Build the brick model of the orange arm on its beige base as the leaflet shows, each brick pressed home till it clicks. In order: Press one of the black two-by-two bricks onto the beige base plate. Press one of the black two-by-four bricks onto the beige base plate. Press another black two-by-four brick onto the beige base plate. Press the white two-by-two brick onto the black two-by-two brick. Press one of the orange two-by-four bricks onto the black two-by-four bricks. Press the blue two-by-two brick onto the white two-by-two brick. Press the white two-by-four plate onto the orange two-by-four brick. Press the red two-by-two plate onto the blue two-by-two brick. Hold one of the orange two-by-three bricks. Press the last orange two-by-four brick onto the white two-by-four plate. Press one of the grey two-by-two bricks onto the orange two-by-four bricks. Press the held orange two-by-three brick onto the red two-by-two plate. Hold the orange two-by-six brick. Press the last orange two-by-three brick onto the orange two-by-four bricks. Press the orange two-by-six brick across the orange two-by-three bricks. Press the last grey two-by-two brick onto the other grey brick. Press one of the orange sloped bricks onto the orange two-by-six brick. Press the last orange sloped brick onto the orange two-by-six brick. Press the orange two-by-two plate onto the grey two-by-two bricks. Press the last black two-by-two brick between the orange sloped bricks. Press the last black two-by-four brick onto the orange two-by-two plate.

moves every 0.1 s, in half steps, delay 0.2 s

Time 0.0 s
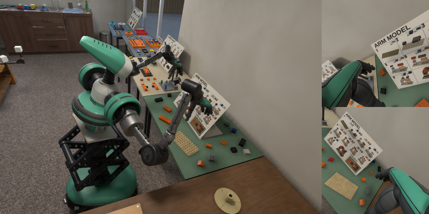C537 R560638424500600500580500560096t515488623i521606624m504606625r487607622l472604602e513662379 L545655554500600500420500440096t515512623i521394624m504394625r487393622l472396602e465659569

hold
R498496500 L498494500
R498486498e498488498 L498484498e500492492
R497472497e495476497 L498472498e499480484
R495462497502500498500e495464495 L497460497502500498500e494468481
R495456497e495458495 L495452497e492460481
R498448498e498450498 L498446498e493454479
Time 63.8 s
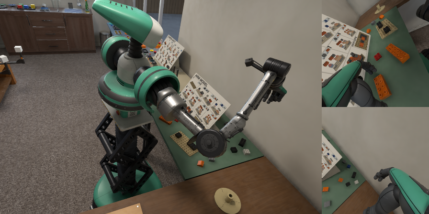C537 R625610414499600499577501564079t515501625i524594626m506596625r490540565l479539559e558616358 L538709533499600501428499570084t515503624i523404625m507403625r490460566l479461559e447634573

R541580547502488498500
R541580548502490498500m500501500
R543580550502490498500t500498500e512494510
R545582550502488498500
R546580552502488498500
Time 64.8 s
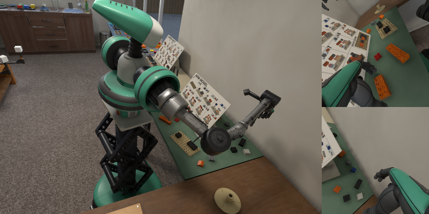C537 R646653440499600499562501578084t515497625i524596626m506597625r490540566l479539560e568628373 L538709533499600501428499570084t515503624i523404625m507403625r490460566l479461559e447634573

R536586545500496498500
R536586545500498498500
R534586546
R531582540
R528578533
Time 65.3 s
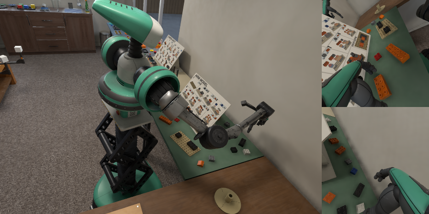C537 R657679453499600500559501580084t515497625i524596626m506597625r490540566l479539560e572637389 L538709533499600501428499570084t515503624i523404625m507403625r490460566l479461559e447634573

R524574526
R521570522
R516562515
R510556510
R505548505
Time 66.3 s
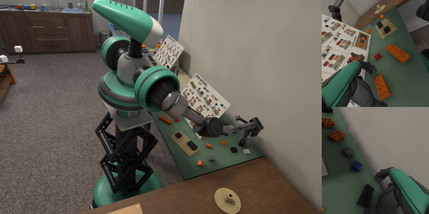C537 R662706460500600500560500580084t515497625i524596626m506597625r490540566l479539560e574642408 L538709533499600501428499570084t515503624i523404625m507403625r490460566l479461559e447634573

R500500500
hold
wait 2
R500502500
R500508500
R500510500
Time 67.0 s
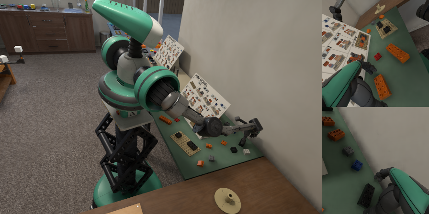C537 R662707460500600500560500580084t515497625i524596626m506597625r490540566l479539560e574643409 L538709533499600501428499570084t515503624i523404625m507403625r490460566l479461559e447634573

R500510500
R500510498
R498510498
R498510498
R500512498
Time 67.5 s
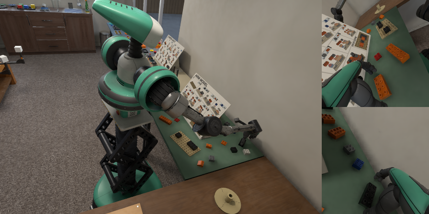C537 R662710460500600500560500580084t515497625i524596626m506597625r490540566l479539560e574643410 L538709533499600501428499570084t515503624i523404625m507403625r490460566l479461559e447634573

R500512500500498500500
R498510500
R500510498
R500510498
R500510500
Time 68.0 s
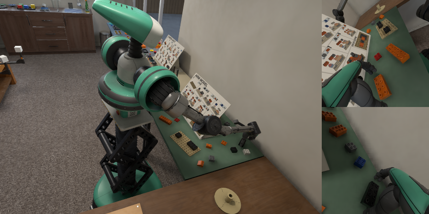C537 R662713460500600500559500581084t515497625i524596626m506597625r490540566l479539560e574643412 L538709533499600501428499570084t515503624i523404625m507403625r490460566l479461559e447634573

hold
hold
R500500500
R500500500
hold
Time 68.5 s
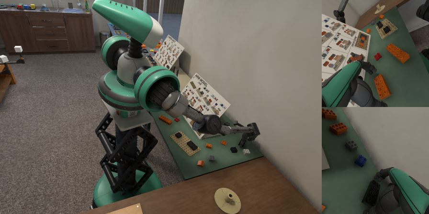C537 R662715459500600500559500581084t515497625i524596626m506597625r490540566l479539560e574643413 L538709533499600501428499570084t515503624i523404625m507403625r490460566l479461559e447634573

hold
Ri500499500m500499500
Rt500504500i500496500m500495500
Ri500496500
Rt500504500i500496500m500495500
Rt500504500i500496500m500495500
Rt500504500i500496500m500495500
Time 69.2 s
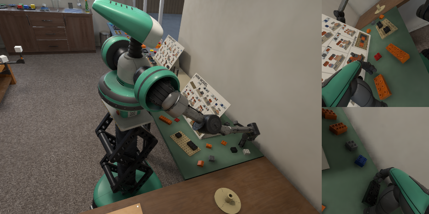C537 R662715460500600500559500581075t515502625i524592626m506591625r490540566l479539560e574643414 L538709533499600501428499570084t515503624i523404625m507403625r490460566l479461559e447634573

Rt500504500i500496500m500495500
Rt500504500i500495500m500495500
Rt500504500i500495500m500495500
Rt500504500i500495500m500495500
Rt500499500i500495500m501500500
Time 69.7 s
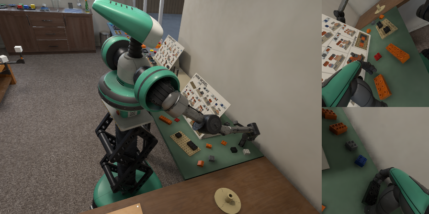C537 R662715460500600500559500581062t515507625i524584625m506584625r490540566l479539560e574643414 L538709533499600501428499570084t515503624i523404625m507403625r490460566l479461559e447634573

Rt500502500i500499500m500499500
Rt500515499i499495500m500493499r500500498l500500498
Rt501529496i499489499m500487497r500500497
Rt502533494i499485498m500485496r500500497l501500497
Rt502531495i499484498m500484496r500500497
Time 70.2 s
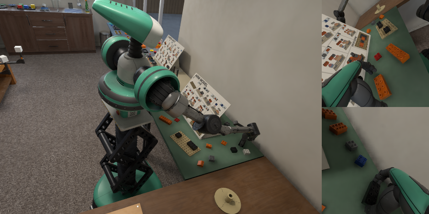C537 R662715460500600500559500581058t515509624i524583626m506582625r490540564l479539558e574643414 L538709533499600501428499570084t515503624i523404625m507403625r490460566l479461559e447634573

R500494500t502533494i499482498m499482496r500500497l501501498
R500484500r500500497l500500498
R496474499r500500497l500500498
R491466496500496500500
R479464488500492500500r500501497l500501498
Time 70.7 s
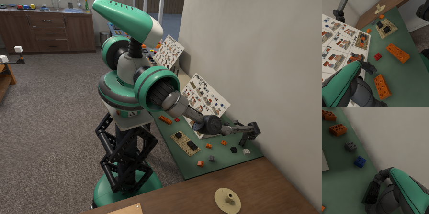C537 R662711460500600500559500581057t515509625i524582626m506581625r490540559l479540554e573643411 L538709533499600501428499570084t515503624i523404625m507403625r490460566l479461559e447634573

R465464481500488500500
R451470472500482500500
R439476464502476502500r499501499l500501498
R428482458502470502500e470498416
R419488454500466502500
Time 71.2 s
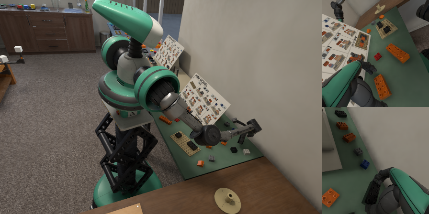C537 R652703454501600500547500588057t515509625i524581626m506581625r490541557l478541552e568646394 L538709533499600501428499570084t515503624i523404625m507403625r490460566l479461559e447634573

R414490453500464502500r500502499
R414492453500464502500
R416490453500466502500
R416490453500466502500
R417492458500466502500
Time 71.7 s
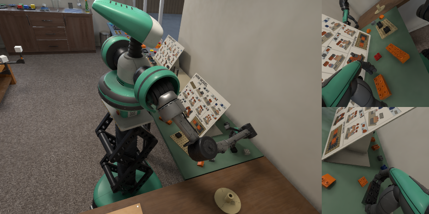C537 R629700442501600500517500598057t515509625i524581626m506581625r490543556l478542551e558642372 L538709532499600501428499570084t515503624i523404625m507403625r490460566l479461559e447634573

R417494467500466502500
R420496478501466504500
R422496488498468502500
R425498494498470502500e486470474
R428504497500470502500
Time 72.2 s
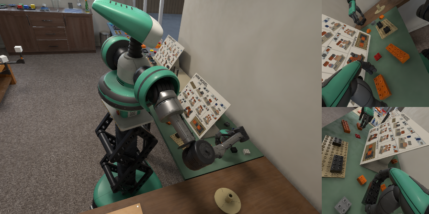C537 R607698435501600500487500599057t515509625i524581626m506581625r490543556l478542551e550633359 L538709532499600501428499570084t515503624i523404625m507403625r490460566l479461559e447634573

R427506501500472502500
R423506504500472502500
R421506503500470502500
R420506501500470502500
R424508500500474500500
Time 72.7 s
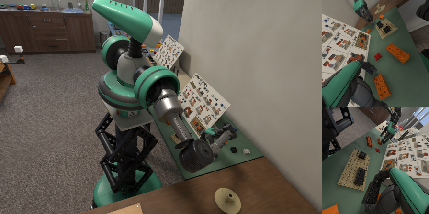C537 R586700435500600500460500592057t515509625i524581626m506581625r490543556l478542551e546629354 L538709533499600501428499570084t515503624i523404625m507403625r490460566l479461559e447634573

R431508501500476500500
R442510504500478502500
R457514507500484502500
R471520508500488500500
R481524508e509506506
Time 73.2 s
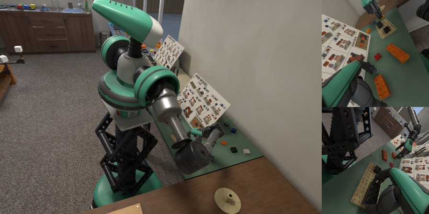C537 R569703436500600500442500581057t515509625i524581626m506581625r490543556l478542551e543628352 L538709532499600501428499570084t515503624i523404625m507403625r490460566l479461559e447634573

R488524509500498500500
R493522508t503534493i498483497
R499516504
R500512502
R500506500
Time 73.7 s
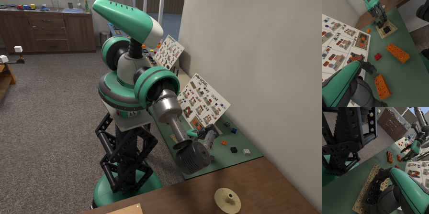C537 R566709438500600500439500579057t516509624i523581625m506581625r490543556l478542551e544631353 L538709533499600501428499570084t515503624i523404625m507403625r490460566l479461559e446634573

R500502500
hold
R500500500
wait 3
R500500500
R505504503498498502500
R507506505498496502500
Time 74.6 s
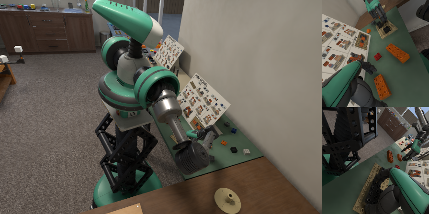C537 R566710438500600500439500579057t516509624i523582625m506581625r490543556l478542551e544632354 L538709532499600501428499570084t515503624i523404625m507403625r490460566l479461559e446634573

R509506506
R507506505498498502500
R503506503
R500504500t501534493
R500504500
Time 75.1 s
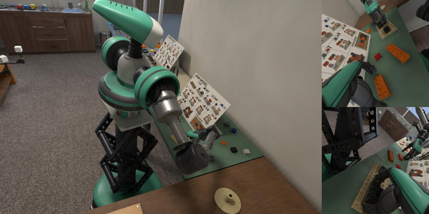C537 R568712439498600499437500578057t516509624i523582625m506581625r490543556l478542551e545636356 L538709533499600501428499570084t515503624i523404625m507403625r490460566l479461559e447634573

hold
R500502500
R500504498
R500506498
hold
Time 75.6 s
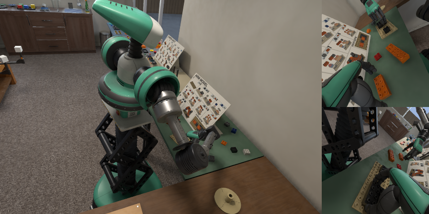C537 R568712439498600499437500578057t516509624i523581625m506581625r490543556l478542551e545636357 L538709533499600501428499570084t515503624i523404625m507403625r490460566l479461559e446634573

R502506498
R502508498
R500510500
R500512500
hold
R500514498
R500516500
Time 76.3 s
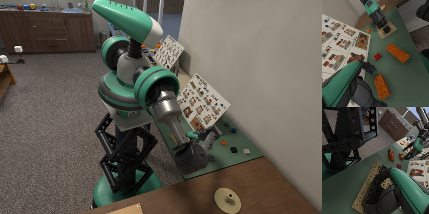C537 R568713439498600499437500578057t516509624i523581625m506581625r490543556l478542551e545637357 L538709532499600501428499570084t515503624i523404625m507403625r490460566l479461559e447634573

R502516500
R502516498
R502518498
R502518498
R502518498
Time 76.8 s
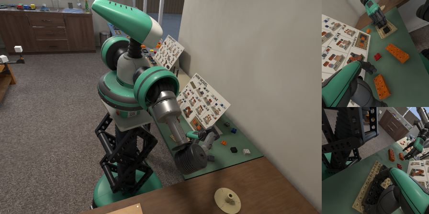C537 R568713439498600499437500578057t516508624i523581625m506580625r490543556l478542551e544638357 L538709532499600501428499570084t515503624i523404625m507403625r490460566l479461559e446634573

R502520500
R502520500
R502522498
hold
R502524498
R503526497500500500500
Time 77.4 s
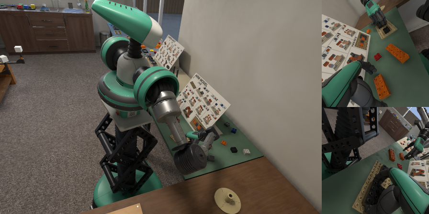C537 R567714440498600499437500578057t516507624i523580625m506580624r490543556l478542551e544638357 L537709532499600501428499570084t515503624i523404625m507403625r490460566l479461559e447634573

R503526497
R504502499
hold
hold
hold
hold
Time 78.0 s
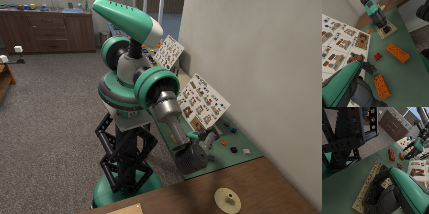C537 R568713440498600499437500578057t515508624i523580625m506580625r490543556l478542551e545638357 L538709533499600501428499570084t515503624i523404625m507403625r490460566l479461559e447634573

hold
R502500500
hold
Rt503535494
hold
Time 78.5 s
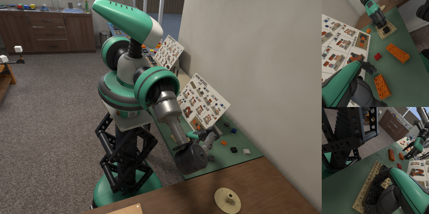C537 R568713440498600499437500578057t515508624i523580625m506580625r490543556l478542551e545638357 L538709533499600501428499570084t515503624i523404625m507403625r490460566l479461559e446634573

Rt503533495i499485498m500485497
Rt501516499i500493500m500493499
Rt500499500i499500500m500499500
Ri500501500m500501500
Rt500499500i500502500m500502500
Rt500499500i500502500m500502500
Rt500498500i500503500m500503500
Rt500494500i500508500m500508500r500499502l500499501
Rt500493500i500510500m500511500r500498506l501498505
Rt500496500m500510500r500499504l500499504
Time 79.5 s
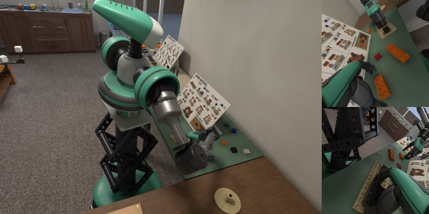C537 R568714439499600499437500578068t515503624i523586625m506586625r490543556l478541551e545638357 L538709532499600501428499570084t515503624i523404625m507403625r490460566l479461559e446634573

Rm500505500r500499503l500499503
Rm500501500r500498504l500500502
hold
Rl501500502
Rr500500502
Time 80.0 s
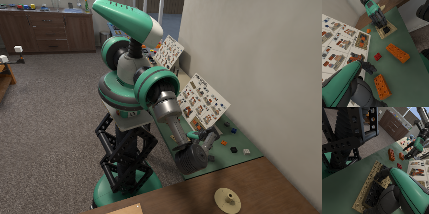C537 R568714440499600499437500578081t515499624i523594625m506595625r490540563l478540556e545638357 L538709533499600501428499570084t515503624i523404625m507403625r490460566l479461559e446634573

Rt500501500l500500502
Rr500501501l500500502
Rr500501501
R498496500
R496490499
R496480499
R500472500
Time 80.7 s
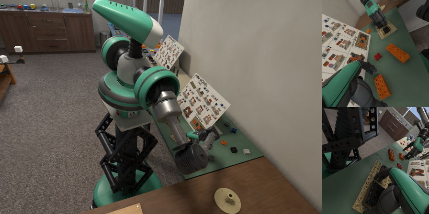C537 R568713440499600499437500578080t515499624i523594625m506595625r490540566l479540559e545637357 L538709533499600501428499570084t515503624i523404625m507403625r490460566l479461559e446634573

R506464499500502500500
R512460497500506500500
R522464495500512500500
R528470496500518502500
R522480497500516502500
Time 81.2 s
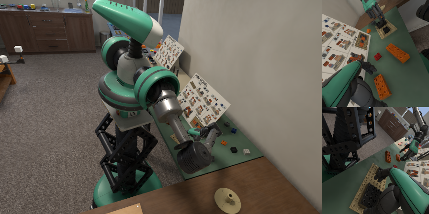C537 R570703439499600499441500581080t515499624i523594625m506595625r490540566l479540559e546630354 L538709533499600501428499570084t515503624i523404625m507403625r490460566l479461559e446634573

R510492498
hold
hold
R502500500500502498500t500502500i501499500m500499500
R518496498500514498500t500508500i501493500m500493500
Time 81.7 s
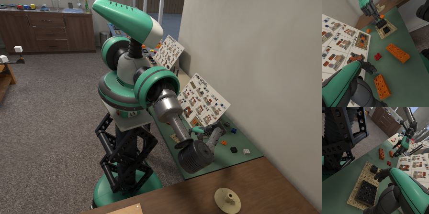C537 R573701439498600500447499585080t515499624i523594625m506595625r490540566l479540559e546629354 L538709533499600501428499570084t515503624i523404625m507403625r490460566l479461559e446634573

R534492497500526500500t500512500i500488500m500488500
R546494496500532500500t500506500i500494500m500489500
R550496495500534500500t500505500i500495500m500495500
R552494493500534500500t500503500
R547494492500534500500t500511500i499494500m500497500r500500498l500500499
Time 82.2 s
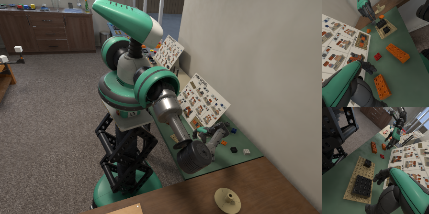C537 R584700437498600500471500596058t515510624i524583625m506583625r490540566l479540559e544629353 L538709532499600501428499570084t515503624i523404625m507403625r490460566l479461559e446634573

R547492490500536498500t500501500i500499500m500499500r500500499l500499500
R547492490500536498500t500499500r500500501e497496497
R547494492500534498500r500500501
R549496491500534498500
R550494493500534498500
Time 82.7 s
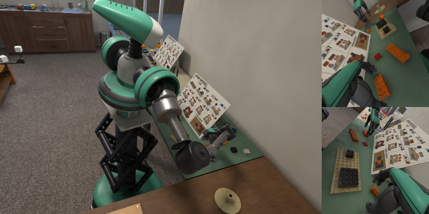C537 R597698435499600500503500600054t515513624i524581625m506582625r490540566l478539559e543629352 L538709532499600501428499570084t515503624i523404625m507403625r490460566l479461559e446634573

R550494493500534500500
R550494493500534500500
R548494494500534498500
R548492494500536498500
R547492492500536498500e513486503
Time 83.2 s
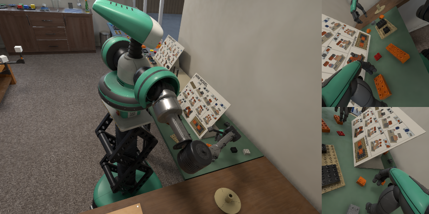C537 R611696433499600500535500594054t515513624i524581625m506582625r490540566l478539559e545628353 L538709533499600501428499570084t515503624i523404625m507403625r490460566l479461559e446634573

R550494493500534498500
R550496493500534498500
R548496496500534498500
R548494496500534498500
R549496498500534500500
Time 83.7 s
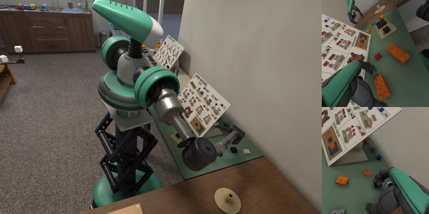C537 R624695431500600500563500577054t515513624i524581625m506582625r490540566l478539559e550626355 L538709532499600501428499570084t515503624i523404625m507403625r490460566l479461559e447634573

R549500500500536500500
R552502503500536498500
R557504508500534498500
R560508514500534500500
R561510518500534500500
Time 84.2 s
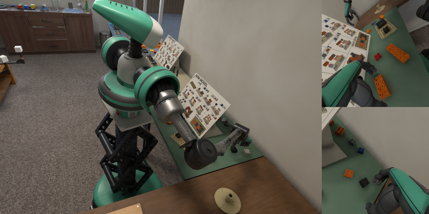C537 R639696432500600501585500553054t515513624i524581625m506582625r490540566l478539559e554635362 L538709532499600501428499570084t515503624i523404625m507403625r490460566l479461559e447634573

R559510518500536498500
R557512518498536498500
R553512519498534498500
R552512522500530498500
R545518519500526498500
